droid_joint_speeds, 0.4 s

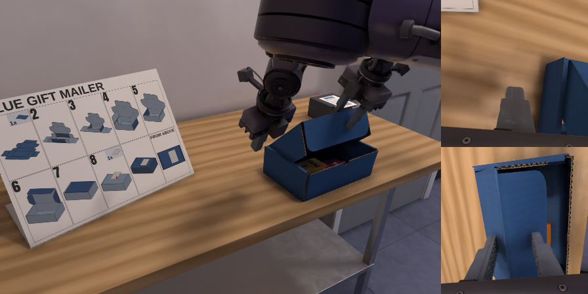R joints 119 9 -118 105 -65 -1 100, 501 -8 175, 40 -4 -92, -91 10 -40, 40. L joints 110 55 -120 108 -52 -8 -40, 561 229 144, 42 -13 -90, -3 -99 13, 0. Torso joints 780. Base. Camera 52 712 498, 71 -53 -46, -59 -80 1

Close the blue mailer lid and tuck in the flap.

[-0.14, -0.25, -0.14, 0.27, -0.06, -0.66, 0.52, 0.51, 0.04, -0.24, 0.02, -0.34, -0.25, 0.33, -0.06, 1.00, 0.002, 0.000, 0.000, 0.000]
